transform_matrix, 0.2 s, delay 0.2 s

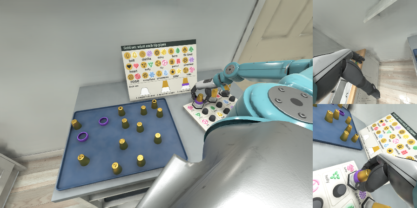R 256 -626 885, 0 0 -100, 100 7 0, 37, tips 16 18 124, 22 71 125, 4 69 125. L 520 226 1426, 0 0 -100, -100 0 0, 96, tips 15 12 123, 21 -106 124, 4 -106 125. Base. Head -52 46. Camera 104 -63 1403, 43 -55 -72, -79 -62 0
right matrix: -0.070 0.998 -0.003 0.256 0.998 0.070 -0.004 -0.626 -0.004 -0.003 -1.000 0.885; gripper: 0.037; thumb: 0.016 0.018 0.124; index: 0.022 0.071 0.125; middle: 0.004 0.069 0.125
left matrix: -0.001 -1.000 -0.003 0.520 -1.000 0.001 0.000 0.226 0.000 0.003 -1.000 1.426; gripper: 0.096; thumb: 0.015 0.012 0.123; index: 0.021 -0.106 0.124; middle: 0.004 -0.106 0.125
base: 0.000 0.000 0.000
head: -0.907 0.803

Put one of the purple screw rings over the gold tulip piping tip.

right matrix: 0.213 0.977 -0.004 0.255 0.977 -0.213 -0.004 -0.628 -0.005 -0.003 -1.000 0.883; gripper: 0.022; thumb: 0.018 0.038 0.120; index: 0.020 0.057 0.122; middle: 0.005 0.063 0.123
left matrix: -0.001 -1.000 -0.003 0.520 -1.000 0.001 0.001 0.226 -0.001 0.003 -1.000 1.426
